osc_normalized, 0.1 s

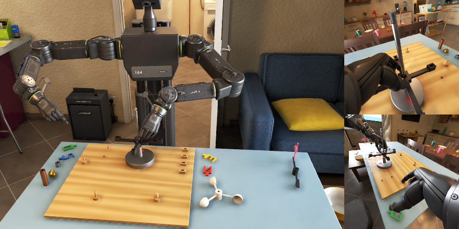R 396 -370 160, -28 48 -83, 86 51 0, 44, tips 13 1 104, 13 78 105, 6 36 62, -8 34 55, -18 33 49. L 511 -47 125, -8 -52 -85, -99 16 0, 13, tips 12 -22 104, 13 -58 105, 6 -36 54, -8 -34 49, -18 -34 44. Base. Camera 1603 70 797, -88 1 -47, 3 100 -2

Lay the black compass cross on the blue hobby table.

[0.000, 0.000, 0.000, 0.000, 0.000, 0.000, -0.09, 0.000, 0.000, 0.000, 0.000, 0.000, 0.000, 0.000, 0.000, 0.000, 0.000, 0.000, 0.000, 0.000, 0.000, 0.000, -0.001, 0.002, 0.104, 0.000, 0.000, 0.000, 1.00, 0.000, 0.000, 0.000, 0.000, 0.000, 0.000, 0.000, 0.000, 0.000, 0.000, 0.000, 0.000, 0.000, 0.000, 0.000, 0.000, 0.000, 0.000]
